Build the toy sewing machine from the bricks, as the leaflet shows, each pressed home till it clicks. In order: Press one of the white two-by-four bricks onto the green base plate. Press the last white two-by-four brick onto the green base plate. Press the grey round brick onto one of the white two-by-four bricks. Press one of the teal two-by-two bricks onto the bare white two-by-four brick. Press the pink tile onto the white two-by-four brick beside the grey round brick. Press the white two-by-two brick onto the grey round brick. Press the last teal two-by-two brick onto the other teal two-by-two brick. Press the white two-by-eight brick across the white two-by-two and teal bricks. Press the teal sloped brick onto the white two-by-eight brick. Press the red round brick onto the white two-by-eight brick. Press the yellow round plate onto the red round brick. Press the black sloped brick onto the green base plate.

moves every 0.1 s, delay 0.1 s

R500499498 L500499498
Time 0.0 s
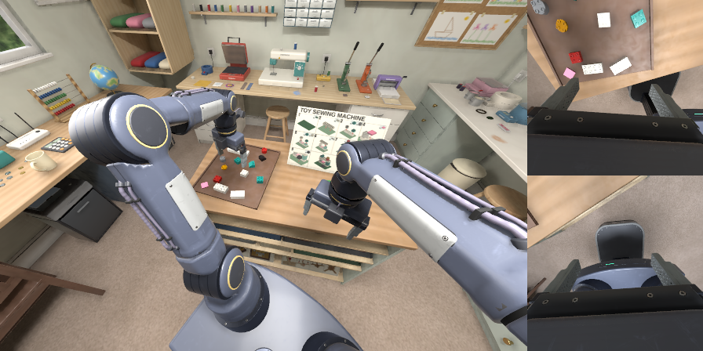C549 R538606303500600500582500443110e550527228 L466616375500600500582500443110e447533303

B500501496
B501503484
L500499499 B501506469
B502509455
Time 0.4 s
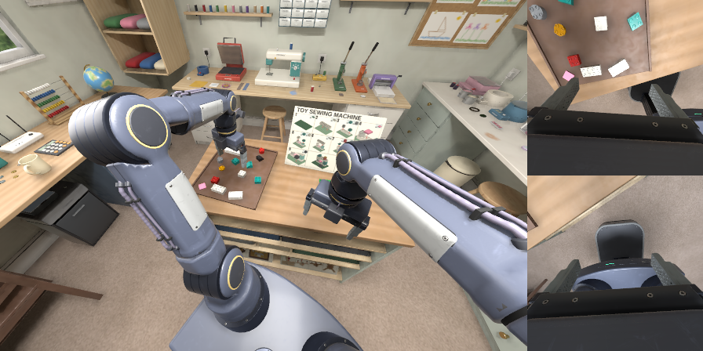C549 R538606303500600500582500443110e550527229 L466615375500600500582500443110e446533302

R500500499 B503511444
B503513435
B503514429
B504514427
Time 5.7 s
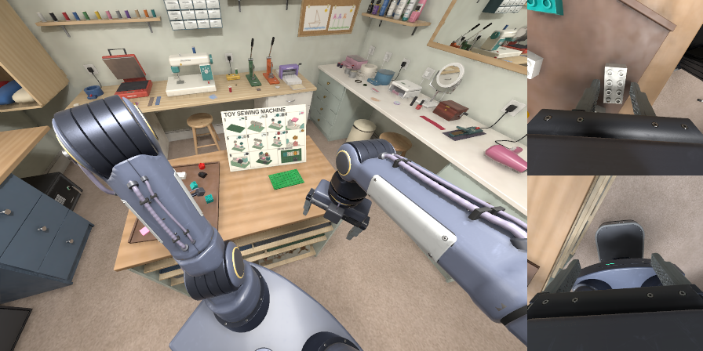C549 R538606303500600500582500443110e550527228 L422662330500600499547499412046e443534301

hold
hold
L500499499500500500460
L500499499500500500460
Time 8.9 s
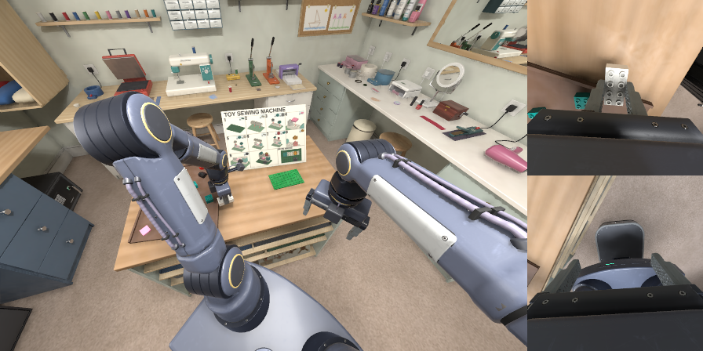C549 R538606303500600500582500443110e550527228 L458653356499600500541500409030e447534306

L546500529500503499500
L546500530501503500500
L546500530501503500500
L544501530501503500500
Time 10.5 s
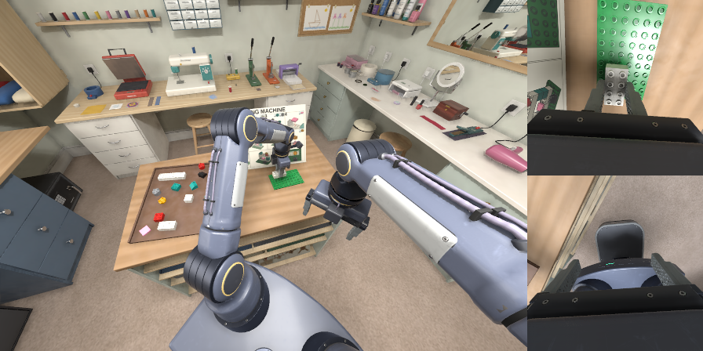C549 R538606303500600500582500443110e550527228 L516659395500600500529500404030e479557341

L500502500
hold
hold
hold
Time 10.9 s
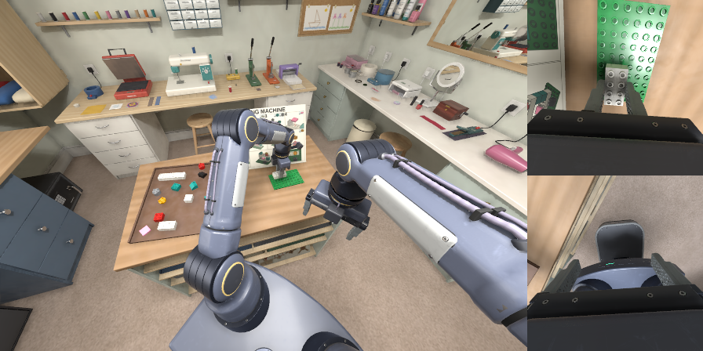C549 R538606303500600500582500443110e550527228 L516660396500600500529500404030e479558341

hold
L500504499
L500508499
L500507500500502500500
L500503500
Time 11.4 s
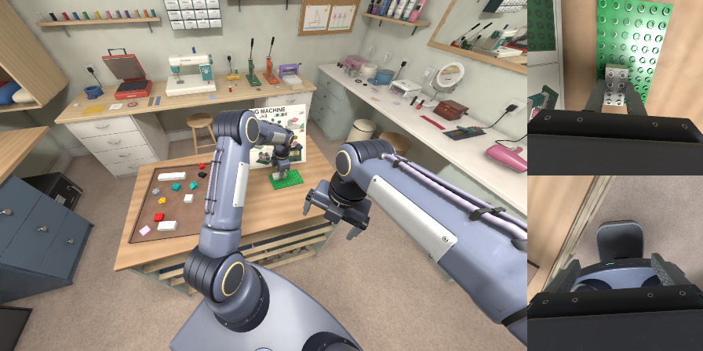C549 R538606303500600500582500443110e550527228 L516662396500600500529500404030e480559342

L499500499500499500500
L499499498500496500500
L500499497500499500500
L501499498500503500500
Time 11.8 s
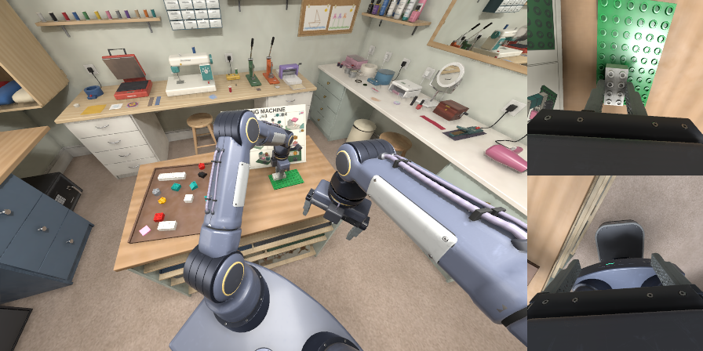C549 R538606303500600500582500443110e550527228 L516663396500600500530500405030e480559342

L502499499500501500500
L502500501500497500500
L500502500500498500500
L499504499500501500500
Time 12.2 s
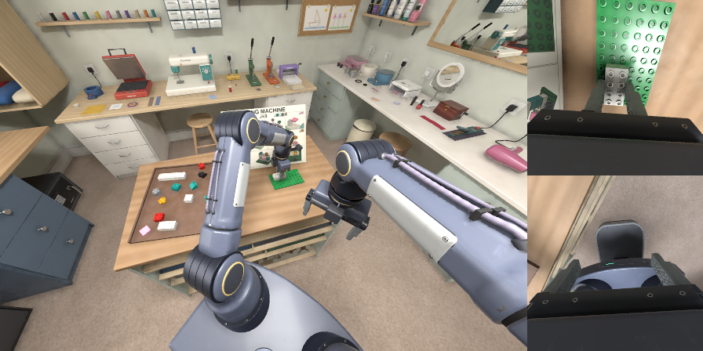C549 R538606303500600500582500443110e550527228 L517663396500600500530500405030e480560343

L499509498
L499514498
L499515498
L499513498
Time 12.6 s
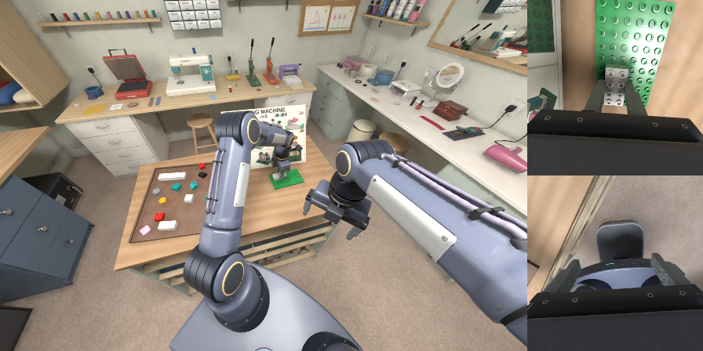C549 R538606303500600500582500443110e550527229 L517664397500600500530500405030e481560344

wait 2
L499505498
L498500498500501500515
L498499498
hold
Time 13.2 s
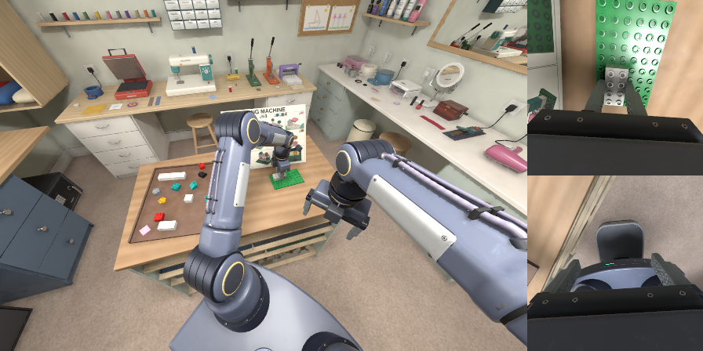C549 R538606303500600500582500443110e550527228 L517664396500600500530500404030e480560343

hold
L500498499
hold
hold
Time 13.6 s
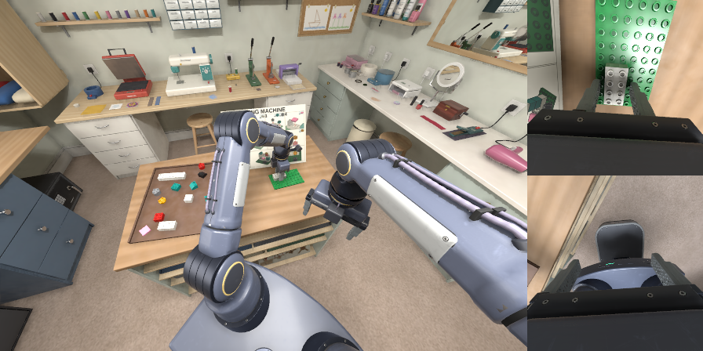C549 R538606303500600500582500443110e550527228 L516664396500600500529500404045e480560343

hold
L500489498
L496479496
L483474489500501500500
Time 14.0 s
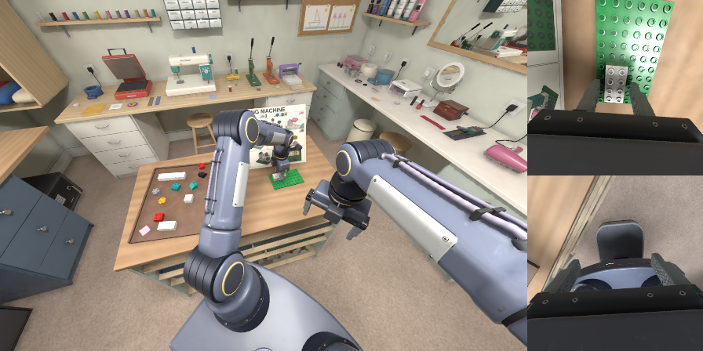C549 R538606303500600500582500443110e550527227 L516661396500600500529500404045e480559342

L468478480
L458485475500502500500
L453493473
L452497471499502500500
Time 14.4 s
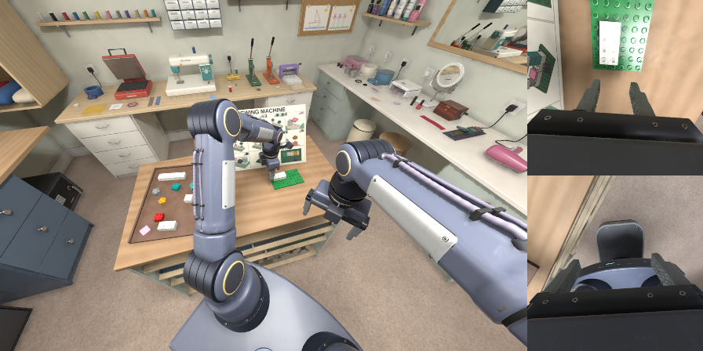C549 R538606303500600500582500443110e550527228 L502653388500600500527500404045e470549334

L452497470499503501500
L451497470500503501500
L451498471500503500500
L451498471500503500500
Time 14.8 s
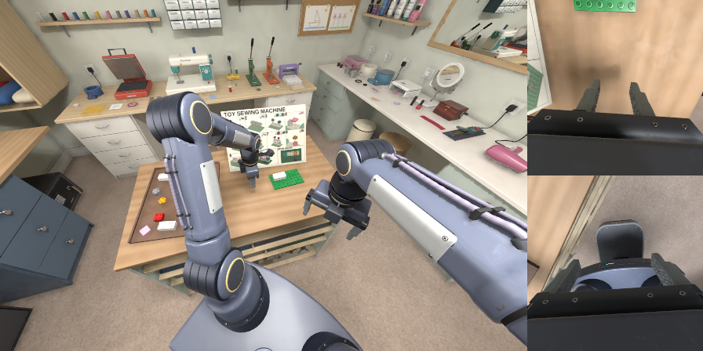C549 R538606303500600500582500443110e550527228 L480652375500600500523500403045e457542324

L453499471500502500500
L455499471500502500500
L455499471499503501500
L455497470499503501500
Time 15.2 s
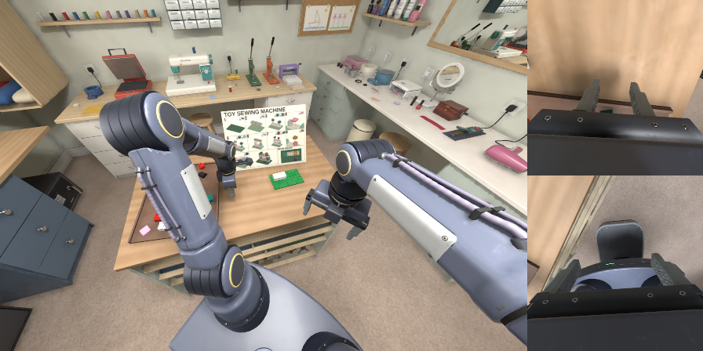C549 R538606303500600500582500443110e550527228 L460652363501600500519500402045e448537312

L453496469500503500500
L452496470500503500500
L452497471500503501500
L451498471500503501500
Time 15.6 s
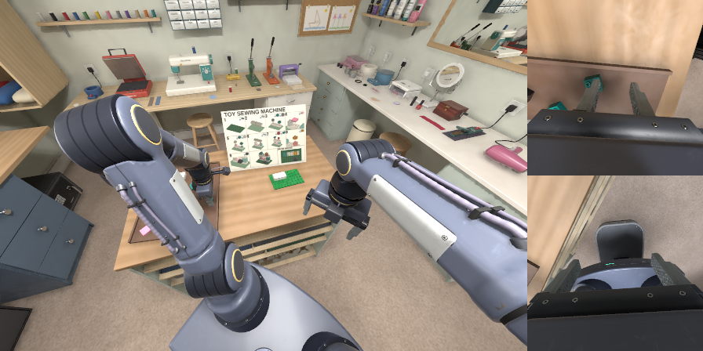C549 R538606303500600500582500443110e550527228 L440651351500600500515500401045e444533301

L451499471500503500500
L451498472
L453498473500502501500
L455500474500503501500
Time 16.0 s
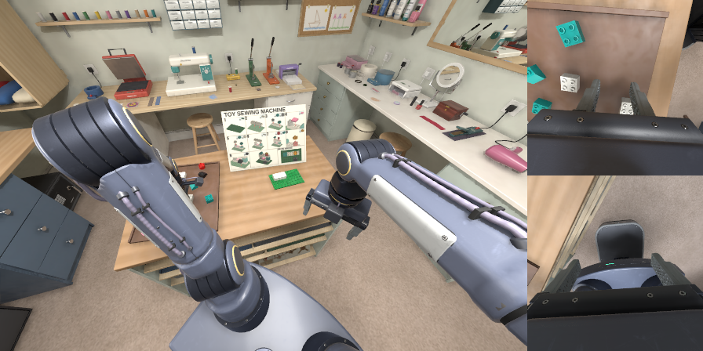C549 R538606303500600500582500443110e550527228 L418651339500600500511500401045e444532296

L459503475
L467505480500502500500
L477507486
L488506493
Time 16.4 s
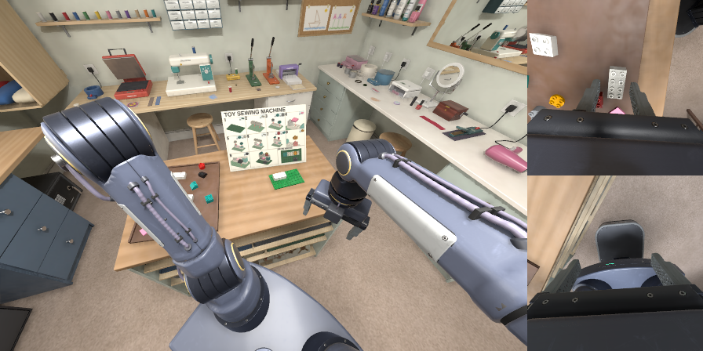C549 R539606303500600500582500443110e550527228 L402653330501600500508500400045e442533299

L495506496
hold
hold
L500499499
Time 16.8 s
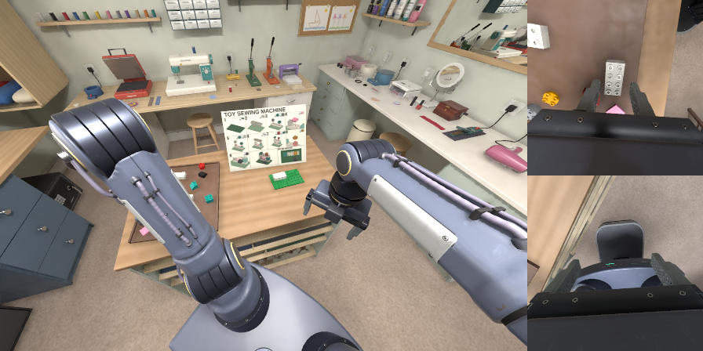C549 R539606303500600500582500443110e550527228 L400655329500600500508500400045e440535302

hold
L500500499
L500506499
L500512500500501500500
L500515500
L500515499
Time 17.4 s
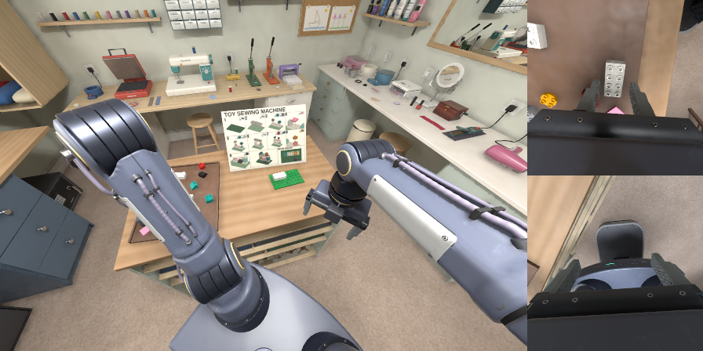C549 R539606303500600500582500443110e550527228 L399657329500600500507500400045e439536304

L501512499
L501508499
L501504499
hold
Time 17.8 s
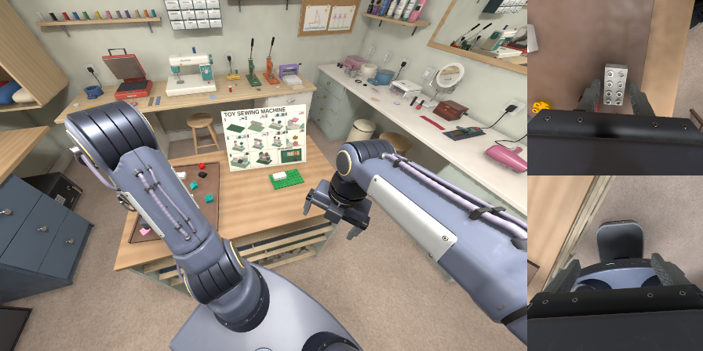C549 R539606303500600500582500443110e550527228 L399663329500600500507500400045e437539308

hold
L500499499500500501460
L500499499500500500460
L500499499500500500460
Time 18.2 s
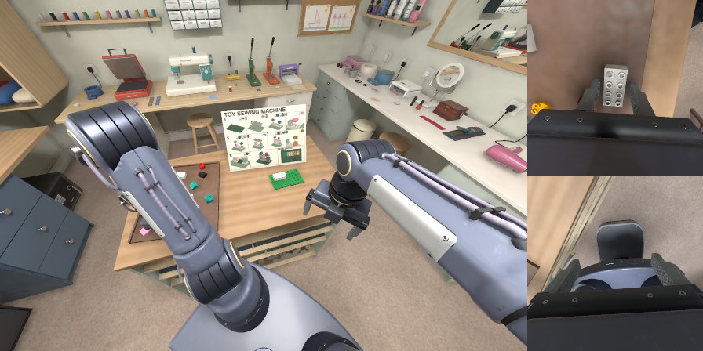C549 R539606303500600500582500443110e550527228 L399664329500600500507500400045e437539309

hold
L501499499
L501499499500500500465
hold
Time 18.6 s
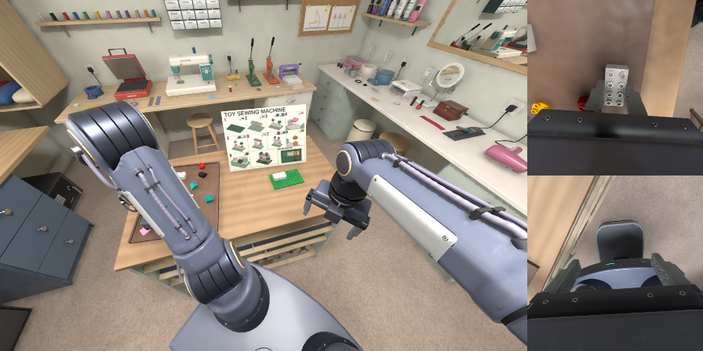C549 R539606303500600500582500443110e550527228 L399663329500600500507500400030e437539309

hold
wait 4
L500490499
L500480499
L500472499
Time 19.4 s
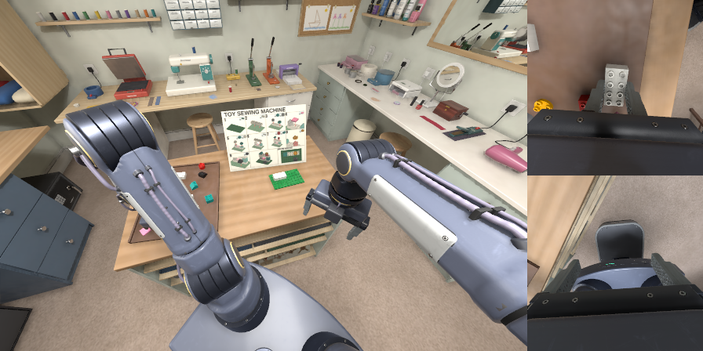C549 R539606303500600500582500443110e550527228 L399661329500600500507500400030e437538307

L500470500
L500480499
L500493499
hold
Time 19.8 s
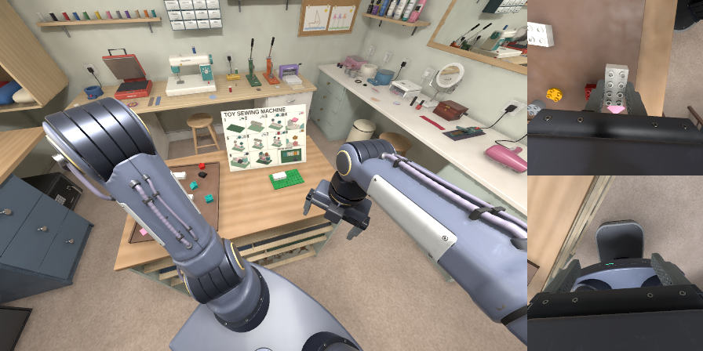C549 R539606303500600500582500443110e550527228 L399651329500600500507500400030e441534300

hold
L510499504
L520499511
L533499518500499500500
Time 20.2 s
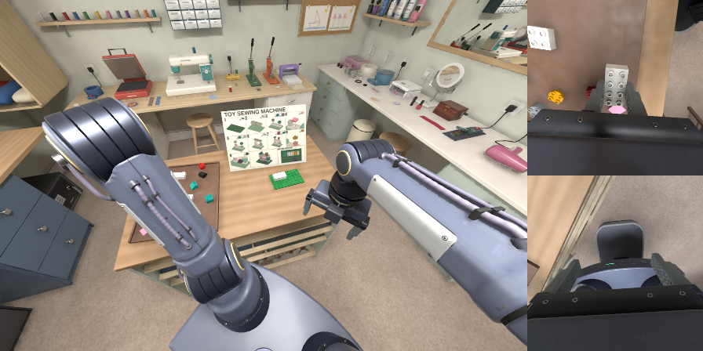C549 R539606303500600500582500443110e550527228 L402651330500600500507500400030e442534299

L543499522500498500500
L548499525501498500500
L548498525501498500500
L547498524500497499500
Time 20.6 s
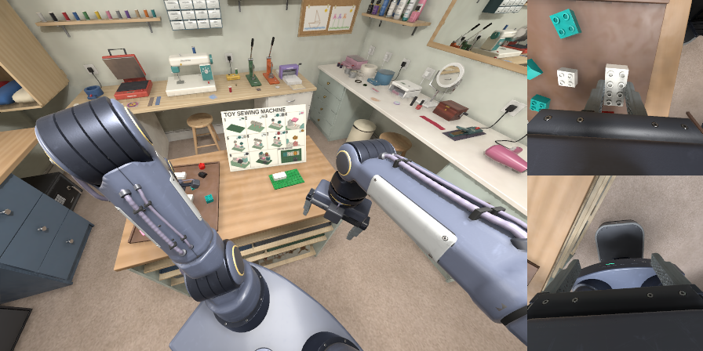C549 R539606303500600500582500443110e550527228 L420651341499600500509500400030e443532297

L548498524500497499500
L549499524500497500500
L549499524500497500500
L550499525
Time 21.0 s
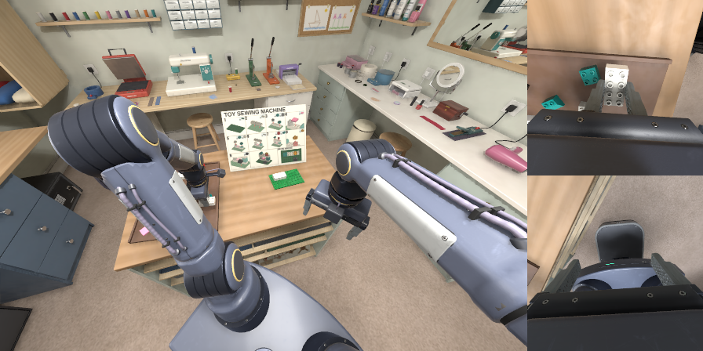C549 R538606303500600500582500443110e550527228 L440651351499600500514500401030e444533300

L550499524500497499500
L549499525501497499500
L548500525501497500500
L548500524500497500500
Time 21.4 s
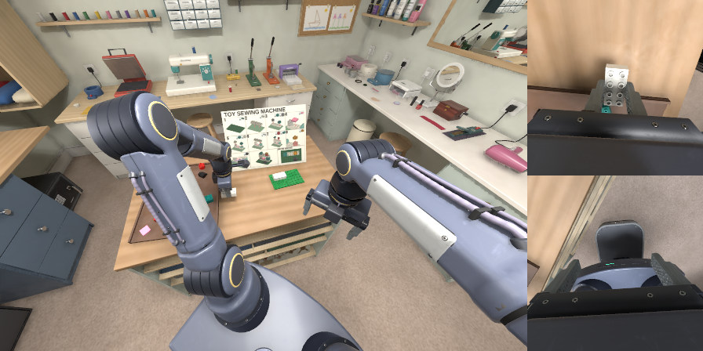C549 R538606303500600500582500443110e550527228 L461651363500600500517500402030e447535309

L549499524500497500500
L549499524
L549500524501498499500
L547500524501497499500
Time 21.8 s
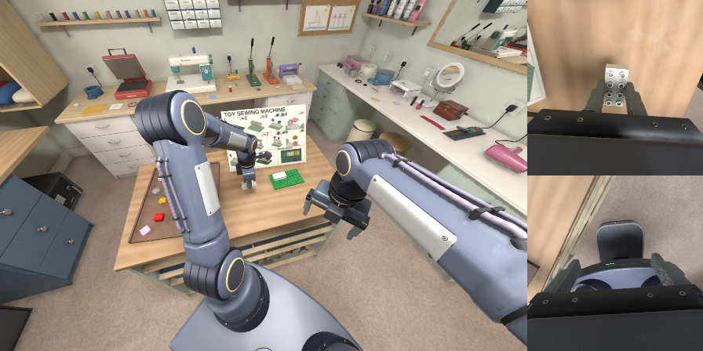C549 R538606303500600500582500443110e550527228 L482651374499600499521499402030e455539320

L549500525500497500500
L549499525500498500500
L547499525501498500500
L547498526501497500500
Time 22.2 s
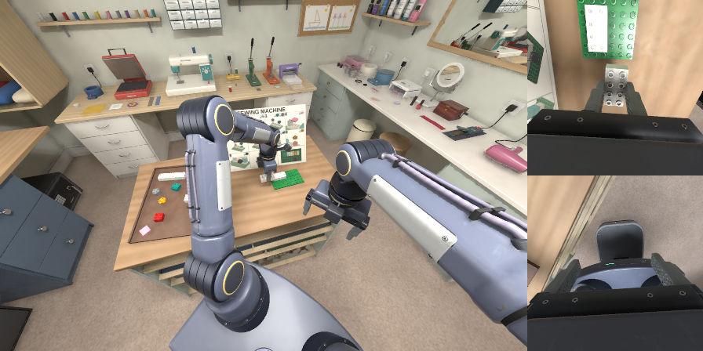C549 R538606303500600500582500443110e550527228 L503652385500600499525499403030e467546331

L547498526
L543500523501498499500
L537502519
L528504514
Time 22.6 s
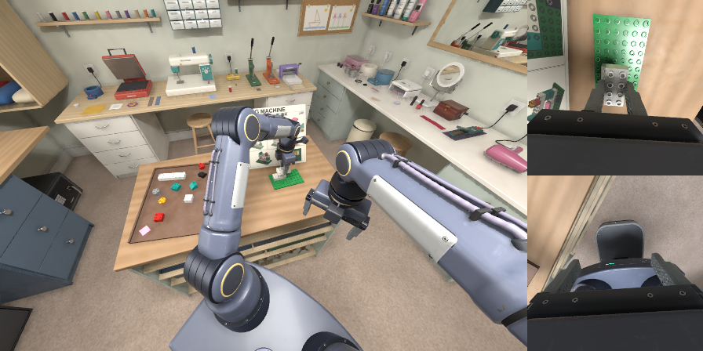C549 R538606303500600500582500443110e550527228 L522652396500600500528500404030e480555339

L520505510500499500500
L513505507
L509505504
L505504502
